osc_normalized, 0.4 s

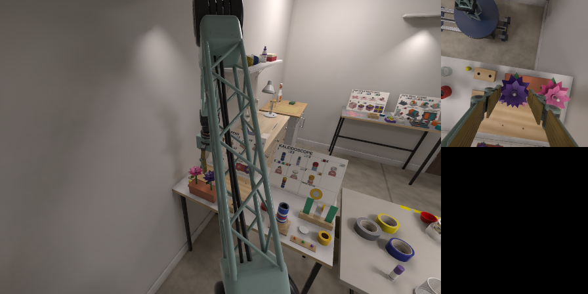R 510 -568 214, 0 0 -100, 100 2 0, 70. Base. Camera 26 132 884, 44 -74 -51, -86 -51 0

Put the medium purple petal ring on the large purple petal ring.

[0.000, 0.000, -0.049, 0.000, 0.000, 0.000, 0.34, 0.000, 0.000, 0.000]
